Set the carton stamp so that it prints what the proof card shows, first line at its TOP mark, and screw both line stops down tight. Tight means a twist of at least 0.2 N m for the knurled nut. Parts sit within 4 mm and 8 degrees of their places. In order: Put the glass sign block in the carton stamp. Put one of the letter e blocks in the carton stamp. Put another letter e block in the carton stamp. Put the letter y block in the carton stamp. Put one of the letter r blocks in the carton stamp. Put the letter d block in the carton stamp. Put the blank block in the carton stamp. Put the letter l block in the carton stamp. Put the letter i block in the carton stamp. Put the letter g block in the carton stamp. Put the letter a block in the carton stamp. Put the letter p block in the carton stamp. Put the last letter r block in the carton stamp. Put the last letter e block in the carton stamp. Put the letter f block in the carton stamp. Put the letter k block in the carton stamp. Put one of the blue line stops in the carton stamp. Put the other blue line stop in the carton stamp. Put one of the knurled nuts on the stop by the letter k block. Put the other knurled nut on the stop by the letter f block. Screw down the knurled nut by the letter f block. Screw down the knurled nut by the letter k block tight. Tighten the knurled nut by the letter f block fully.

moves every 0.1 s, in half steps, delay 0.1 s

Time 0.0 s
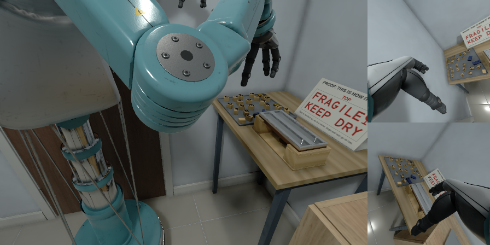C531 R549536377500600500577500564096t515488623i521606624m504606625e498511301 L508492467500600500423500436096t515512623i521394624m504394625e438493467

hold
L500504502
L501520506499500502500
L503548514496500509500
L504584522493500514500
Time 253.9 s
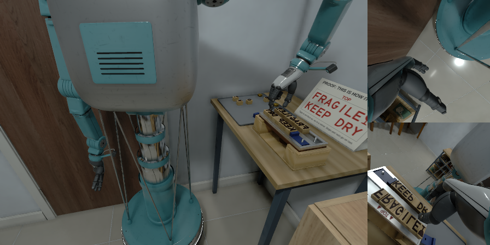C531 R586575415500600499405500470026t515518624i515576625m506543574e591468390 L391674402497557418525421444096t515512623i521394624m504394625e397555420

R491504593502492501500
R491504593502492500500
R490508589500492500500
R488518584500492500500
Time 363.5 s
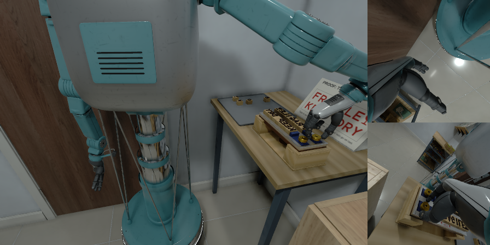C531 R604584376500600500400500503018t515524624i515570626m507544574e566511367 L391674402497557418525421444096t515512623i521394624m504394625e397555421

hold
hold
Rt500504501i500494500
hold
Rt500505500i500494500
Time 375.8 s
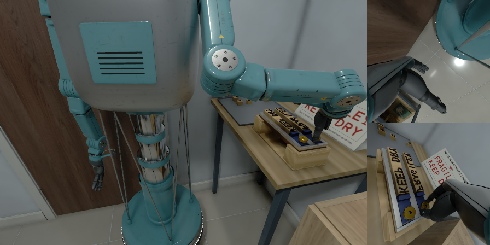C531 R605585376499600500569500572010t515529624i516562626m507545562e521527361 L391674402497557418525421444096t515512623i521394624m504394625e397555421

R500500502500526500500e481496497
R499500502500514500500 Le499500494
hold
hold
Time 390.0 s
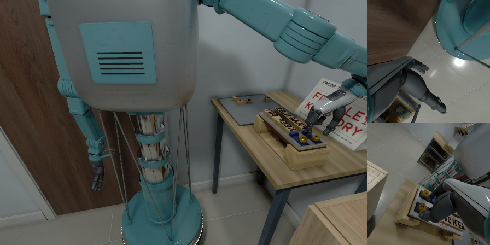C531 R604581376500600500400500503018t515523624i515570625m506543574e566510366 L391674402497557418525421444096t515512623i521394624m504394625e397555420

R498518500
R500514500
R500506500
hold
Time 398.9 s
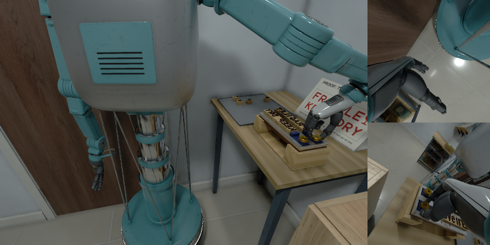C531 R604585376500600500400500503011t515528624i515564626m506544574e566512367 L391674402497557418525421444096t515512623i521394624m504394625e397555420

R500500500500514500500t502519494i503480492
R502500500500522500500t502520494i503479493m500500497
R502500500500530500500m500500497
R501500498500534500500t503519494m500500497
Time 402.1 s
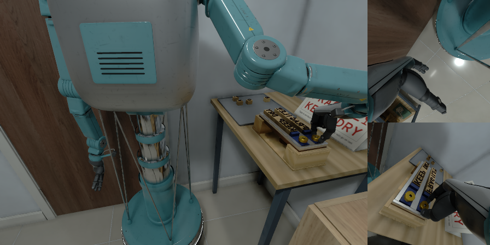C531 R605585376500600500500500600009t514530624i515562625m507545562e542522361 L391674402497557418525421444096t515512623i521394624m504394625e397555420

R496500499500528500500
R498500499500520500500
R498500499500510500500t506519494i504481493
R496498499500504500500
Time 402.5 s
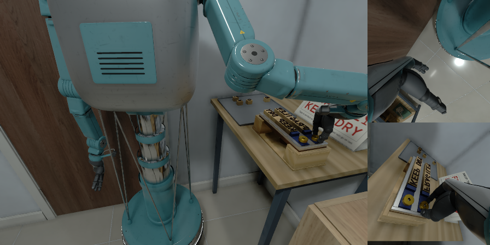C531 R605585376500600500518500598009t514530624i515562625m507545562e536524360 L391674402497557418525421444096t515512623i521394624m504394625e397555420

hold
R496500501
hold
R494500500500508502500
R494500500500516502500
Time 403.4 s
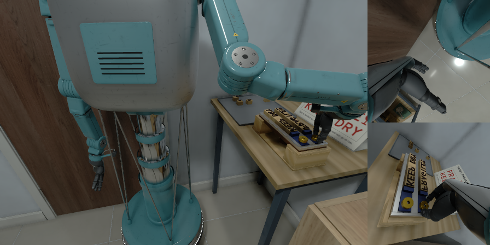C531 R605585375500600500535500594009t514530624i518562626m507545562e531526361 L391674402497557418525421444096t515512623i521394624m504394625e397555420

R494500500500534500500
R494498500500534500500
R494498501500532500500
R494500501500532500500
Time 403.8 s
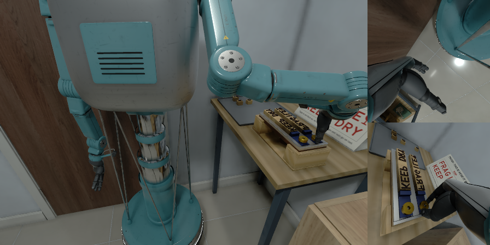C531 R605585375500600501557499582009t515530624i515563625m507545562e524528361 L391674402497557418525421444096t515512623i521394624m504394625e397555420

R494500501500534500500
R496500501500532502500
R496500501500526502500
R496500501500520500500
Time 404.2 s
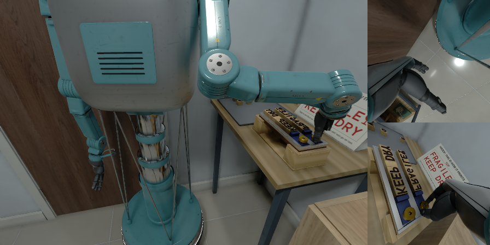C531 R605585375500600500574500567009t515530624i515563625m507545562e519529363 L391674402497557418525421444096t515512623i521394624m504394625e397555420

hold
R495500503500504500500
hold
hold
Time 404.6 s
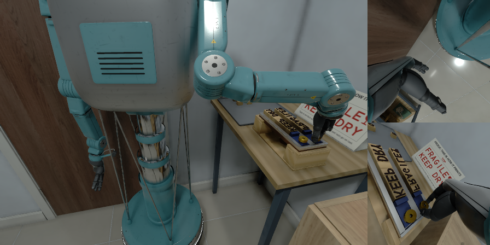C531 R605585375500600500580499560008t515530624i515563625m507545562e517530364 L391674402497557418525421444096t515512623i521394624m504394625e397555420

Rt507522492i504477491
Rt508531486i506469485
R497500503500506502500t508532486i507468484
R497500503500512502500t508533485i507466483
R495500503500516500500
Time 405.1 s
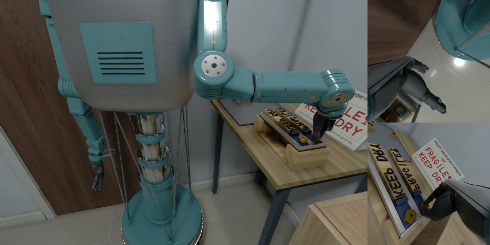C531 R605585375500600500581500558007t515531623i515562625m507545562e516530364 L391674401497557418525421444096t515512623i521394624m504394625e397555420

R495500503500520500500
R495500503500518502500
R496500501500514502500
hold
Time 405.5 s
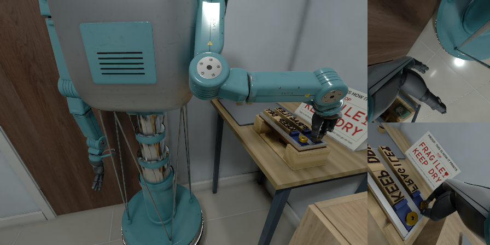C531 R605585375500600500588500548007t515531624i515562625m507545562e514531365 L391674401497557418525421444096t515512623i521394624m504394625e397555420

hold
hold
R495500505t504517495i503482494
R496498507t499500500i500499500
R498492507t500499500i500501500
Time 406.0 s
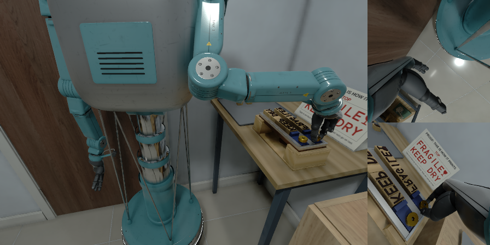C531 R605585375500600500589500545007t515531624i515562625m507545562e513532366 L391674401497557418525421444096t515512623i521394624m504394625e397555420

R497486505500498500500t501499500i500501500
R499480504500486500500t502499499i500501499
R499480502500472500500t501498500i500501500
R500488500500458500500t500494500i500505500m500499504
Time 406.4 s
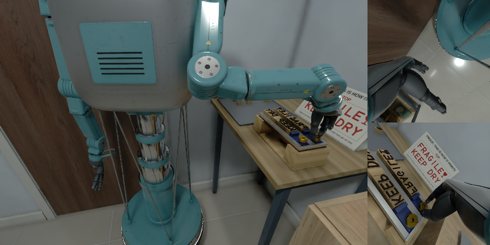C531 R604582376500600500588500548011t515529624i515565626m507545562e513530364 L391674402497557418525421444096t515512623i521394624m504394625e397555420

R500496500500444500500
R500500500500426502500m500499508
R502500500500412502500t500499501m500499507
R502500500500404500500m500500503
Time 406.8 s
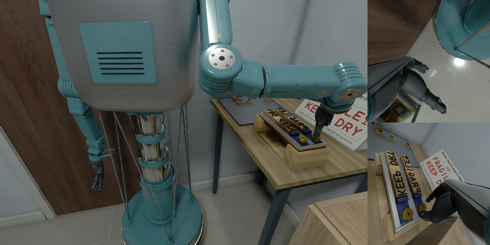C531 R604581376500600500561500579018t515524624i515569626m507544567e522525360 L391674402497557418525421444096t515512623i521394624m504394625e397555420

R502500500500402500500m499500502
R500500500500402500500m499500502
R500500502500402500500
R500500502500402500500m500500502
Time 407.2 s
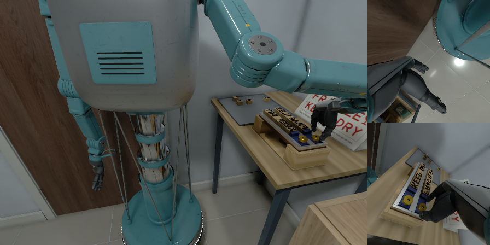C531 R604581376500600500495500600018t515524625i515570626m506543571e541519358 L391674402497557418525421444096t515512623i521394624m504394625e397555420

R500500500498402500500m500500502
R500500500498402500500
R502500500498402500500
R502500500500402500500
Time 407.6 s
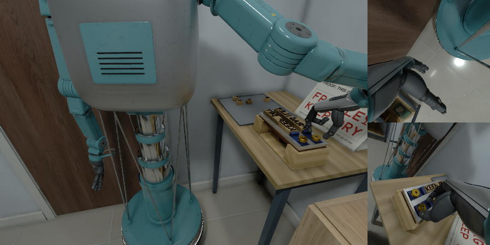C531 R604581376500600500430500571017t515524625i515570626m506543574e558514362 L391674402497557418525421444096t515512623i521394624m504394625e397555420

R500500500500406500500
R500500500500426500500
R500500500498450500500
R500500500500476500500
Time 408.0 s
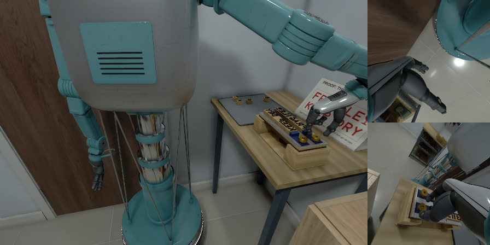C531 R604581376500600500401500513017t515524625i515570626m506543574e565510365 L391674402497557418525421444096t515512623i521394624m504394625e397555420

R500500502500492500500
R500500500
hold
R500500500
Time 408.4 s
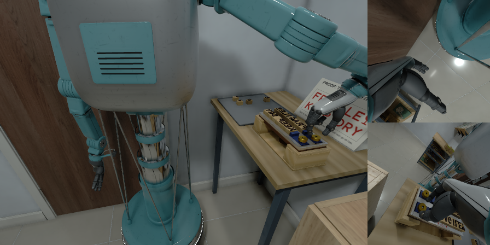C531 R604581376500600500400500502017t515524625i515570626m506543574e566509366 L391674402497557418525421444096t515512623i521394624m504394625e397555420

R498506500
R498512500
R498516500
R500516500
R500512500
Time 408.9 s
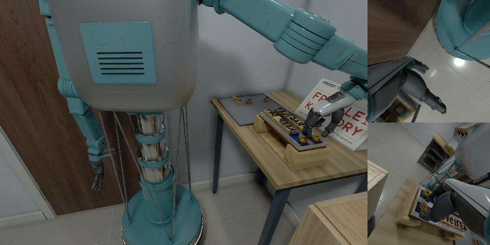C531 R604583376500600500400500502017t515524625i515570626m506543574e566510366 L391674402497557418525421444096t515512623i521394624m504394625e397555420

R500508500
hold
hold
hold
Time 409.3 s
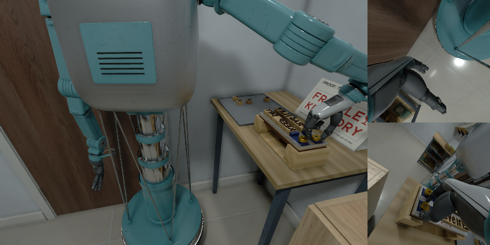C531 R604585376500600500400500502017t515524625i515570626m506543574e566511367 L391674402497557418525421444096t515512623i521394624m504394625e397555420

Rt501506500i500494500
hold
Rt500506500i500494500
Rt500501500i500493500
Rt500502499i500497499
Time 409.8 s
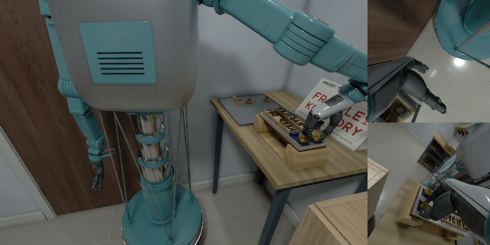C531 R604585376500600500400500502011t515528625i515565626m506543574e566511367 L391674402497557418525421444096t515512623i521394624m504394625e397555420

Rt501510497i501491497m500501499
Rt502518495i503485495m500500497
Rt502522493i503481493
R500500500500506500500m500500497
R500500500500514500500i503481493m500500497
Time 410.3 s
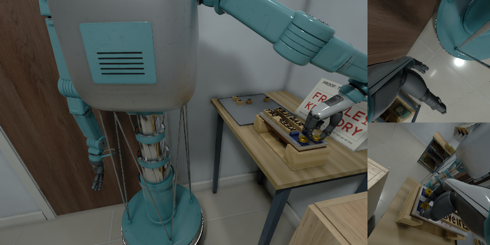C531 R604585376500600500400500502009t515529624i516563625m506543572e566511367 L391674402497557418525421444096t515512623i521394624m504394625e397555420

R500500498500522500500m500500497
R500500498500528500500m500500497
R500500500500534500500
R500500500500536500500m500500497
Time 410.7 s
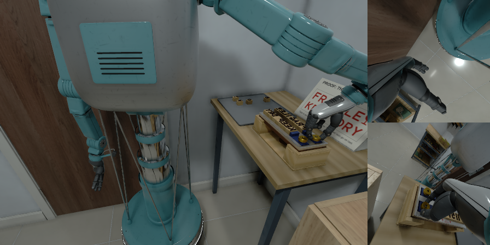C531 R604585376500600500401500517009t514529624i516563625m506544569e565512367 L391674402497557418525421444096t515512623i521394624m504394625e397555420

R500498500500534500500
R500500500500534500500t506520494m500500497
R502500501500536500500
R502500500500536498500t509520494m500501497
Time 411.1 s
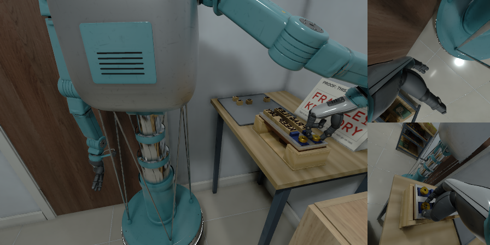C531 R604585376499600500409499542008t510530624i516563625m506544566e563514366 L391674402497557418525421444096t515512623i521394624m504394625e397555420

R502500500500534498500
R500500500500534500500
R500500500500536500500
R500500500500536500500t511520494
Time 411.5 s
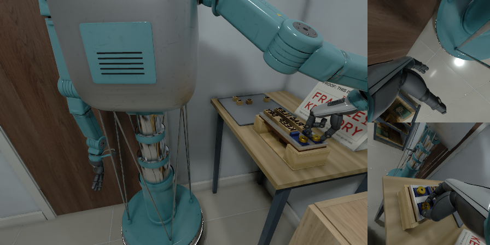C531 R604585376499600499423500563009t510530624i517562625m506545563e560515365 L391674402497557418525421444096t515512623i521394624m504394625e397555420

R500500500500536500500
R502500500500536500500
R502500500502536500500t513520494
R502500500501536498500
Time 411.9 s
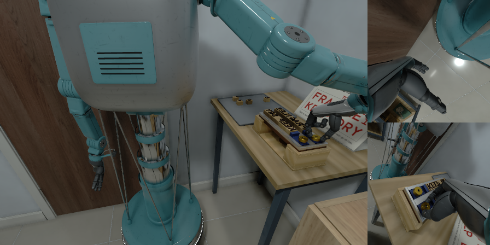C531 R604585376499600499442500581009t510530624i517563625m506545563e556517363 L391674402497557418525421444096t515512623i521394624m504394625e397555420

R497500497500532500500
R495500497498526500500
R495500497498516500500
hold
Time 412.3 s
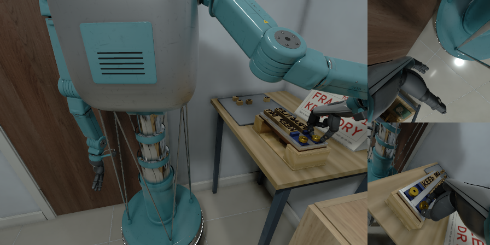C531 R605585376500600500461500592008t512530624i516562625m506545563e551519362 L391674402497557418525421444096t515512623i521394624m504394625e397555420

R491500496500502502500t511520493i502484494
hold
hold
Rt506510498i501492498
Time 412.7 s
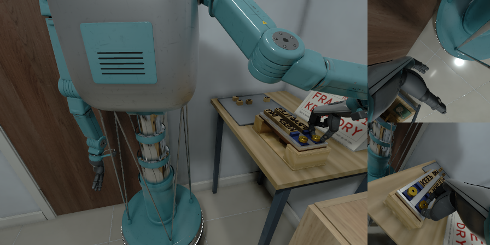C531 R606585376500600500464500593007t513531624i515561625m506545563e551519362 L391674402497557418525421444096t515512623i521394624m504394625e397555420

R489498497t500499500i501500500
Rt500499500i500501500
R493498496t501499500i500501500
Rt502499500i500501500
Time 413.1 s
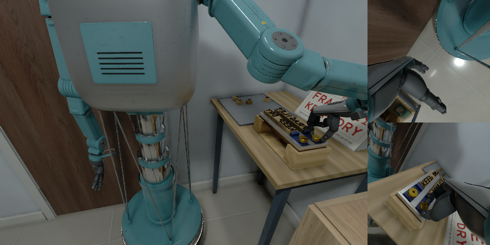C531 R605585376500600500465500594011t512528624i516564625m506545563e550519362 L391674402497557418525421444096t515512623i521394624m504394625e397555420

Ri500501500
Ri500501499
Rt501499499
Rt502504500i500498500m500499512
Rt502506500
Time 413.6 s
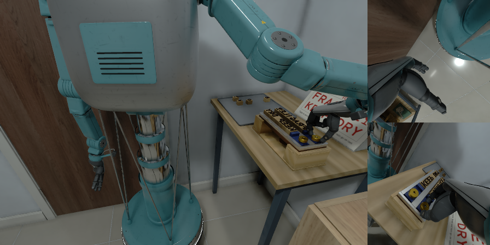C531 R604584376499600500464500593013t513527624i515565624m506544563e550519361 L391674402497557418525421444096t515512623i521394624m504394625e397555420

R500500500500502500500t502504501
R500500500500508500500t501501500i499500500
R498500500500516500500t501508498i501493498m500500499
R498502500500526500500t502515495i502486496m500500497
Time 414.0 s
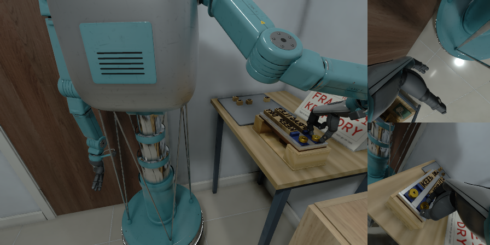C531 R604584376499600500468500595011t514528625i515565625m506543574e549519361 L391674402497557418525421444096t515512623i521394624m504394625e397555420

R500500500500532500500t503520493i503482494
R500500500500534500500m500500497
R498500500500536500500t505520494i503482494m500500497
R498500500500536500500m500500497
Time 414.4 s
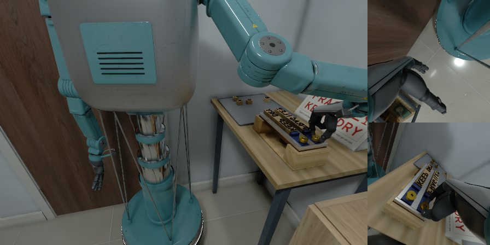C531 R605585376499600500490500600008t512530624i516563625m506543571e544521360 L391674402497557418525421444096t515512623i521394624m504394625e397555420

R498500500500536500500m500500497
R498500500500534500500t508520494m500500497
R498500500500534500500
R498500500500528500500t510520494m500500497
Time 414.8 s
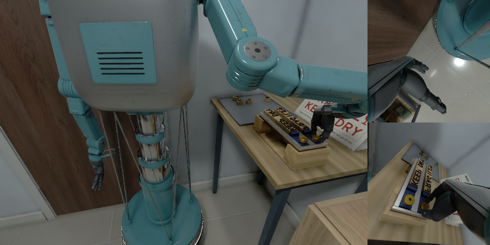C531 R605584376499600500516500599008t510530624i517562625m507544567e537523360 L391674402497557418525421444096t515512623i521394624m504394625e397555420

R500500500500520500500
R500500500500512500500
Rm500501498
hold
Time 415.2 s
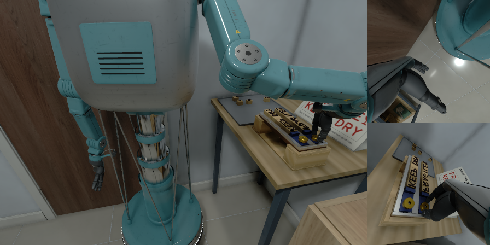C531 R604584376499600500528500596008t510530624i517562625m507544565e533524360 L391674402497557418525421444096t515512623i521394624m504394625e397555420

Rt510521493i501484494m500501498
Rt511525491i502480492
Rt512537483i505468484
Rt513541480i507465482
R500500500500508500500t513541479i507464481
R500500500500518500500
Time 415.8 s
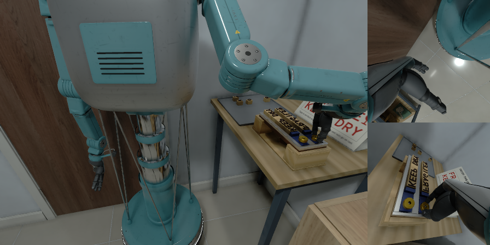C531 R604584376499600500529500596008t511530624i516562625m507545563e533524360 L391674402497557418525421444096t515512623i521394624m504394625e397555420

R500500500500524498500t514541479
R500500500500528498500
R500500500500530500500
R500500500500530500500
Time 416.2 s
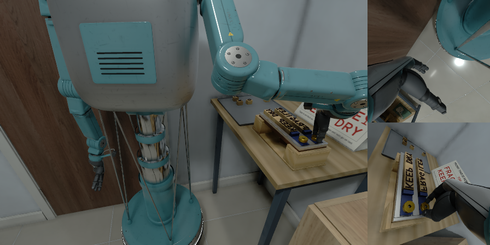C531 R604584376500600500545500589007t508531623i517562625m507545563e528525360 L391674402497557418525421444096t515512623i521394624m504394625e397555420

R496502501500528500500
R494502501500528500500
R494502501500528502500t517540479i507465481
R496502501500530502500
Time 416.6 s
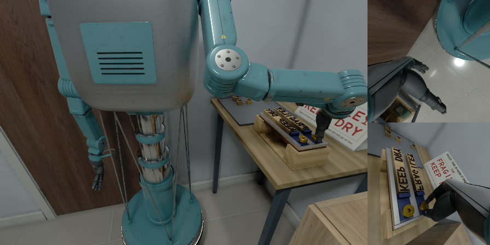C531 R605585376500600500562500578006t508532623i516561625m507545563e523527361 L391674402497557418525421444096t515512623i521394624m504394625e397555420

R496502501500530500500
R491502506502528501500t518536481
R482510511501522504500t508524487i506471483
R482510511501514504500t507521489
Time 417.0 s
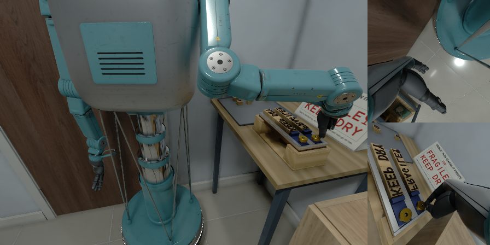C531 R607583374502600500578499563000t512549617i517554622m507545562e519528362 L392674401497557418525421444096t515512623i521394624m504394625e397555420

R484510510501506504500t504487507i499509503m500499512
Rt504491507
Rt505493506
Rt505495504i499505501
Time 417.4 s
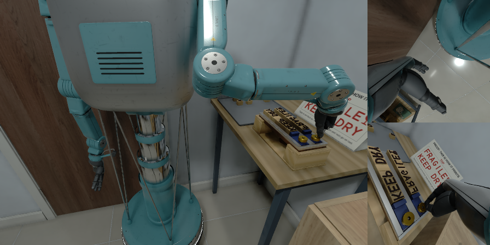C531 R605583376502600500581499559000t510549620i516561625m507543573e516528363 L391674402497557418525421444096t515512623i521394624m504394625e397555420

Rt506501500i501489497m499500500
Rt507515492i504473489m500500497
Rt510527483i508463480
Rt510528482i507466479
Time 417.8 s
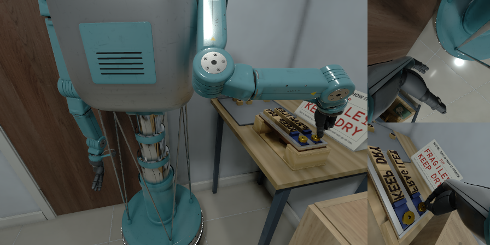C531 R605583375502600500581499559000t511551620i518557624m506544573e516528362 L391674402497557418525421444096t515512623i521394624m504394625e397555420

R490508502t508521487i503472484
R488496501t507500499i501491496m500499501
R490490501501492504500t506478505i499509502m500500502
R494488500500480502500t505472506i498515502
